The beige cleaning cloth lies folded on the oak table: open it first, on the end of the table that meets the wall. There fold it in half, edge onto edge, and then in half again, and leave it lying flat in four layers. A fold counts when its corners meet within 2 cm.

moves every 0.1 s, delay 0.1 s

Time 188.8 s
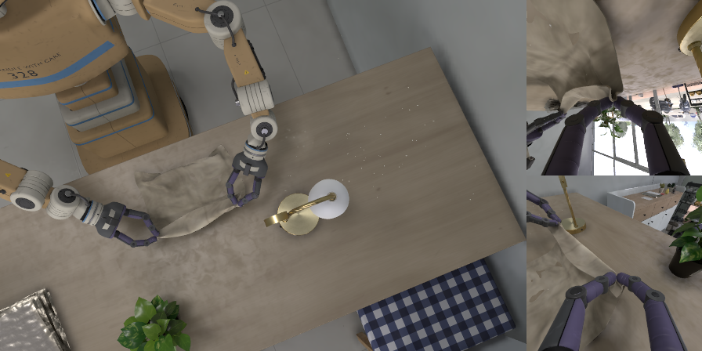C580 R426770253581550468463500407000t500495647i500511647e319718298 L484771276472562426593499464000t500507648i500490648e476724380

hold
hold
hold
hold
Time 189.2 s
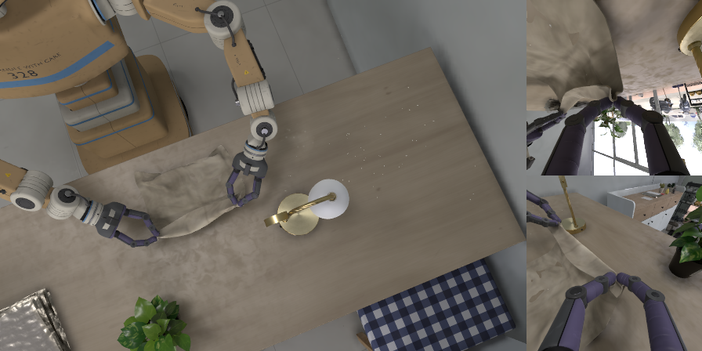C580 R426770253581550468463500407000t500495647i500511647e319718298 L484771276472562426593499464000t500507648i500490648e476724380

hold
hold
hold
hold
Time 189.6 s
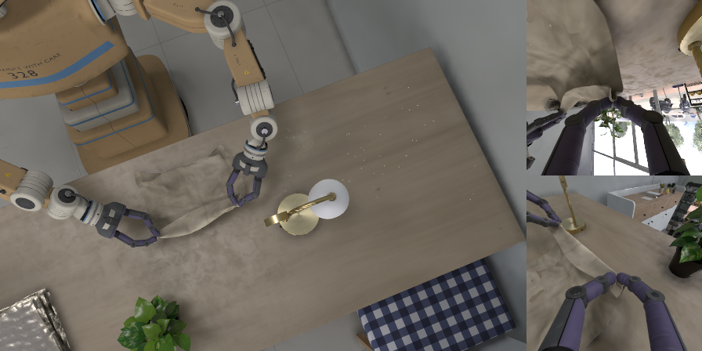C580 R426770253581550468463500407000t500495647i500511647e319718298 L484771276472562426593499464000t500507648i500490648e476724380

hold
hold
hold
hold
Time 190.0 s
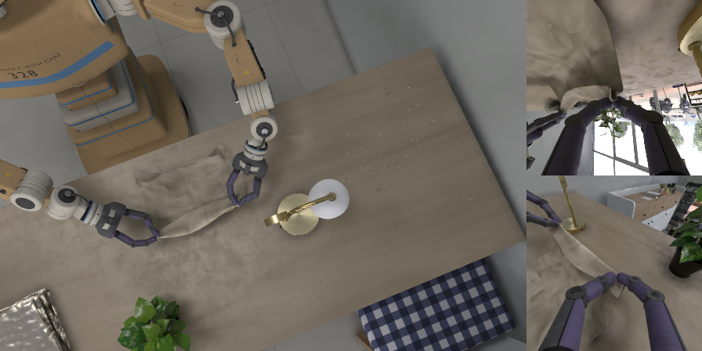C580 R426770253581550468463500407000t500495647i500511647e319718298 L484771276472562426593499464000t500507648i500490648e476724380

hold
hold
hold
hold
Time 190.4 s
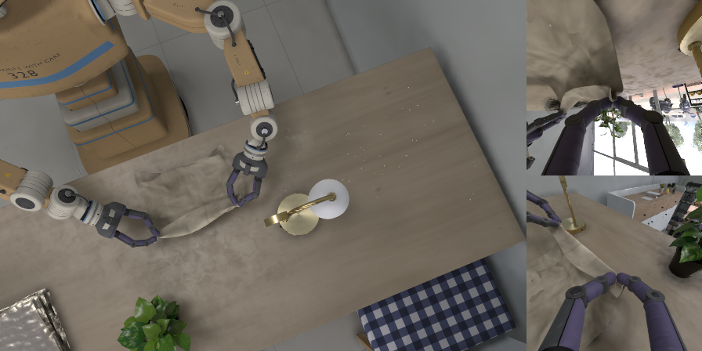C580 R426770253581550468463500407000t500495647i500511647e319718298 L484771276472562426593499464000t500507648i500490648e476724380

hold
hold
hold
hold
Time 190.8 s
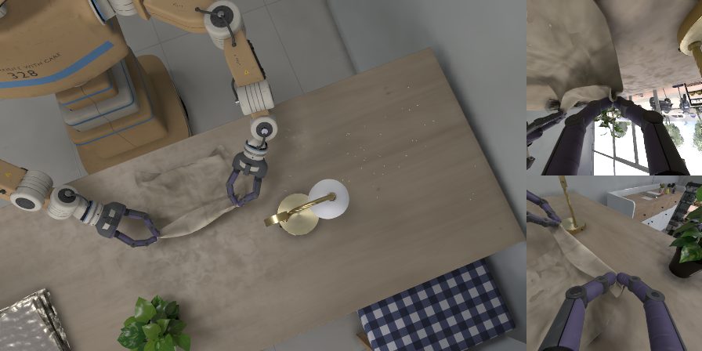C580 R426770253581550468463500407000t500495647i500511647e319718298 L484771276472562426593499464000t500507648i500490648e476724380

hold
hold
hold
hold
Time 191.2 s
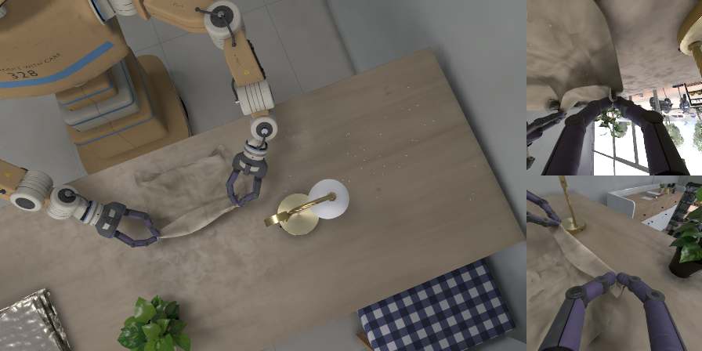C580 R426770253581550468463500407000t500495647i500511647e319718298 L484771276472562426593499464000t500507648i500490648e476724380

hold
hold
hold
hold
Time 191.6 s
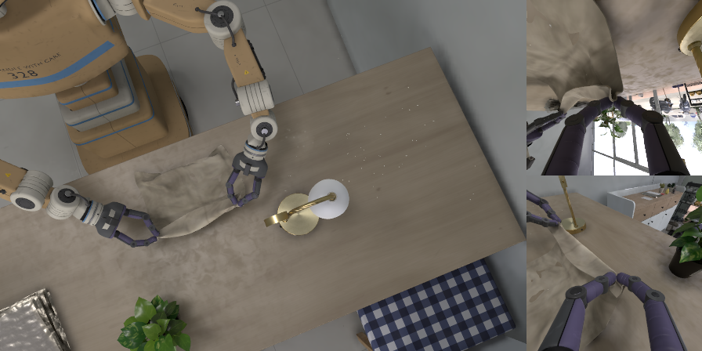C580 R426770253581550468463500407000t500495647i500511647e319718298 L484771276472562426593499464000t500507648i500490648e476724380

hold
hold
hold
hold
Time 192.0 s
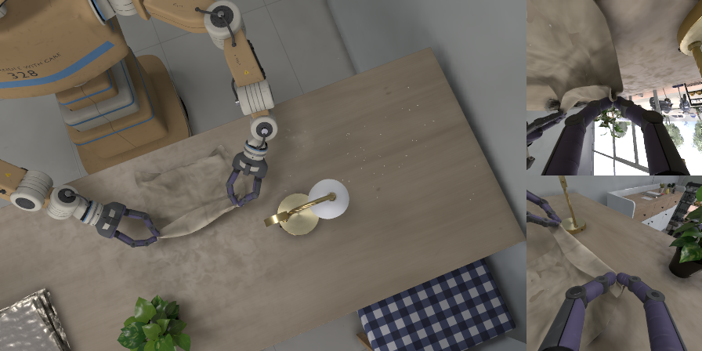C580 R426770253581550468463500407000t500495647i500511647e319718298 L484771276472562426593499464000t500507648i500490648e476724380

hold
hold
hold
hold
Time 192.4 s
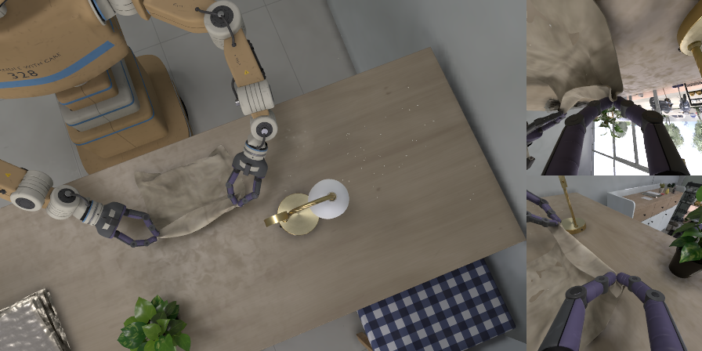C580 R426770253581550468463500407000t500495647i500511647e319718298 L484771276472562426593499464000t500507648i500490648e476724380

hold
hold
hold
hold
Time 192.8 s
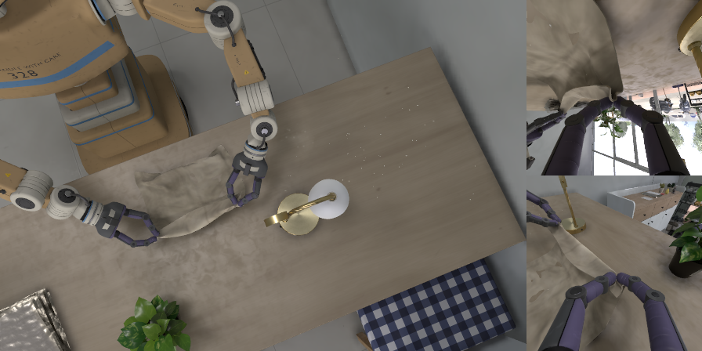C580 R426770253581550468463500407000t500495647i500511647e319718298 L484771276472562426593499464000t500507648i500490648e476724380

hold
hold
hold
hold
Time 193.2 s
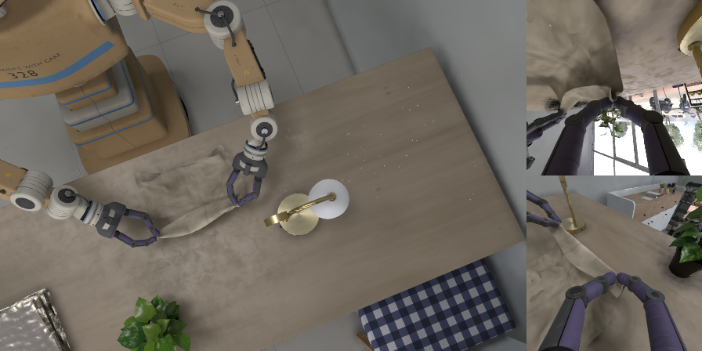C580 R426770253581550468463500407000t500495647i500511647e319718298 L484771276472562426593499464000t500507648i500490648e476724380

hold
hold
hold
hold
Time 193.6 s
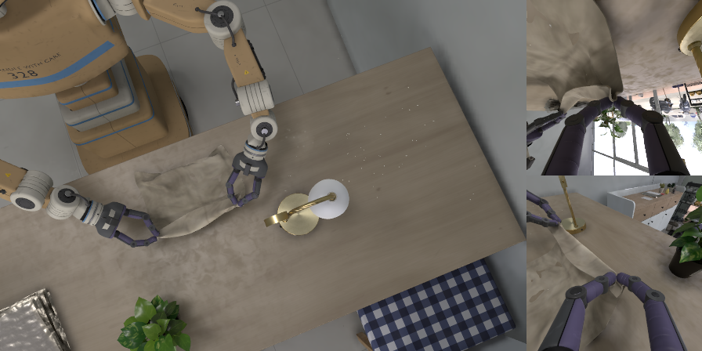C580 R426770253581550468463500407000t500495647i500511647e319718298 L484771276472562426593499464000t500507648i500490648e476724380

hold
hold
hold
hold
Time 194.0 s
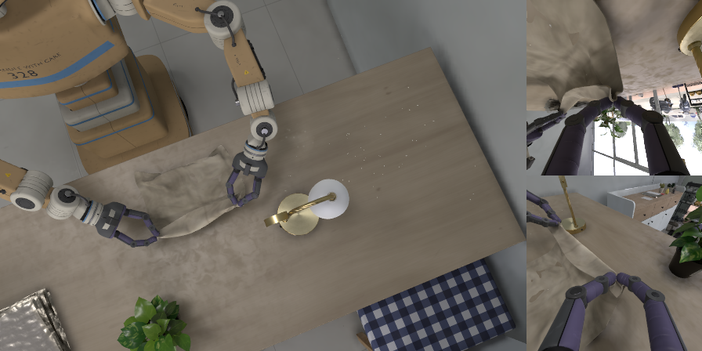C580 R426770253581550468463500407000t500495647i500511647e319718298 L484771276472562426593499464000t500507648i500490648e476724380

hold
hold
hold
hold
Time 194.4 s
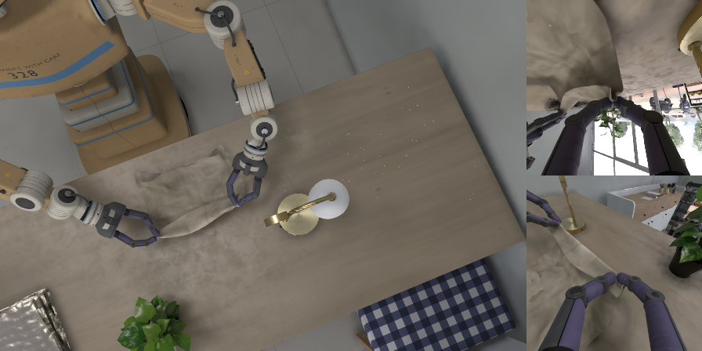C580 R426770253581550468463500407000t500495647i500511647e319718298 L484771276472562426593499464000t500507648i500490648e476724380

hold
hold
hold
R493481514501500502500 L493482514
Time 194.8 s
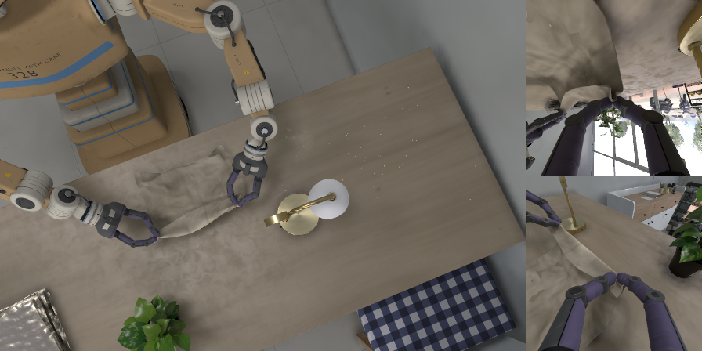C580 R426770253581550468463500407000t500495647i500511647e319718298 L484771276472562426593499464000t500507648i500490648e476724380

R487465528502500505500 L487466528499499500500
R483455535502500506500 L483457535t500490495i500514494
R483457534502500506500t500506497i500490496 L483459534499500500500t500488495i500516493
R484458533503500506500t500507497i500489496 L483459533499501501500t500487494i500518492
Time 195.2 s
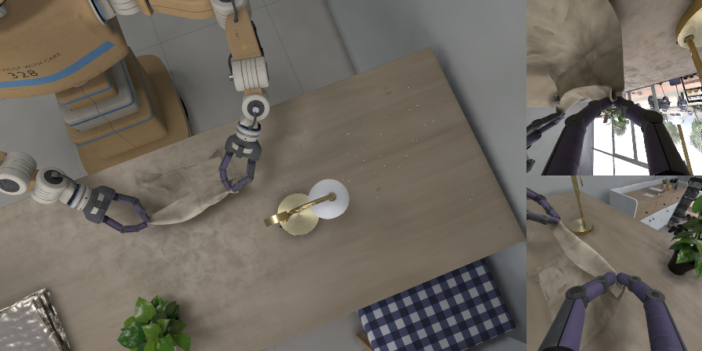C580 R421755266577556470463500407000t500495647i500511647e313701300 L479756288473560425594498465000t500507647i500490648e480720395

R484459533503500506500i500488495 L483460534498501502500t500486493i500520491
R483460534503500504500t500508496i500487495 L482461535497502503500t500484492i500522489
R481459536503499502500t500509496i500486494 L482460537495502504500t500483491i500524488
R481460537e482470517 L481460538495503505500
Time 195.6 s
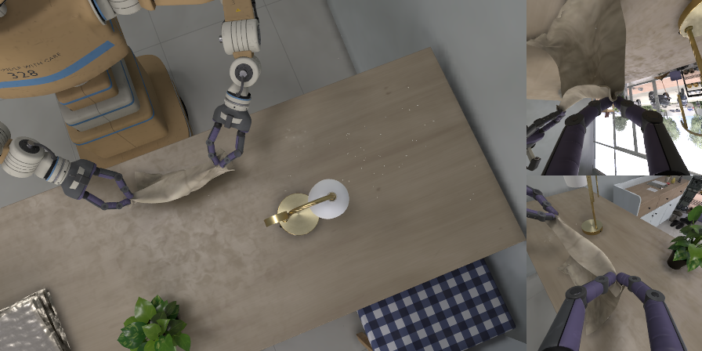C580 R414739279574561472464501407000t500495647i500510647e307687307 L472741302471556422593499464000t500506647i500490648e481719409

R481461537503499500500e482472518 L481462538494503505500
R481465538503498500500 L481466539494503505500
R481472538503497501500 L481473539495504506500
R481479540504495501500 L481480541496505506500
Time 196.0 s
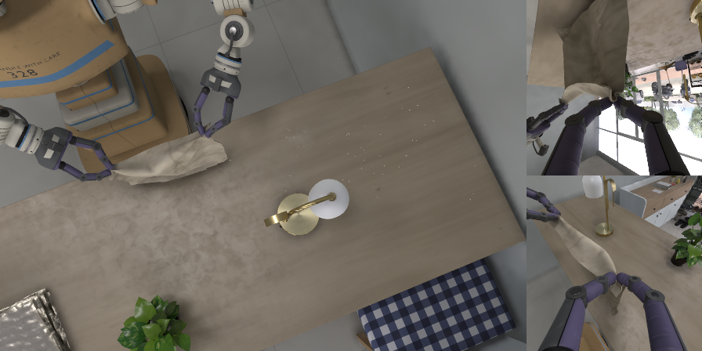C580 R407725295575562476466505406000t500495647i500510647e298677313 L465727318465547419592503461000t500506647i500490648e481722422

R480487542504494501500 L481487542496506506500
R480493542504493500500 L481493543496506506500
R481495541504493500500 L481496543496506505500
R484499534504494501500 L484500535497505504500e491521523
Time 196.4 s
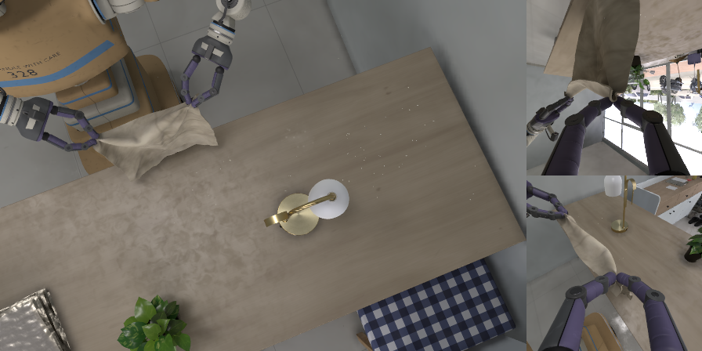C580 R399722312576563486475509404000t500495647i500510647e290673315 L457724335456539419589507455000t500506647i500490648e477730436

R488503525503495501500 L488504526499505503500
R492508519503496501500 L491508519500505502500
R493510516503497501500t500507497i500490496 L492511516500504501500
R494513512502498501500t500505498i500492497 L494513512501503501500t500485493i500521490
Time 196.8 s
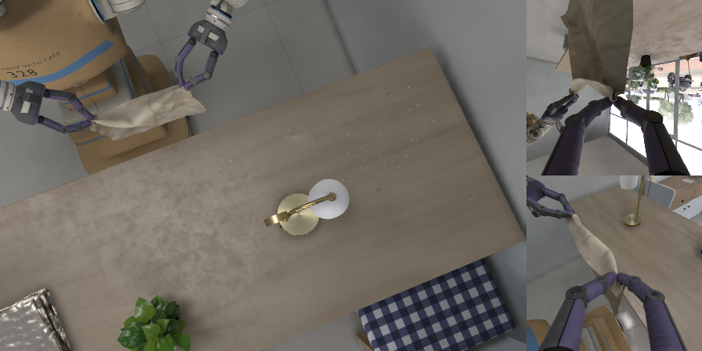C580 R395726322576565493480513403000t500495647i500511647e288673314 L453728345450536421586509450000t500506647i500490648e474737442

R496514508501499501500 L495515508502502500500t500489495i500515493
R498516504500499501500 L497517504502501499500t500491496i500513495
R499518501 L498518501502500498500
R500518497500500501500 L500517497503499498500
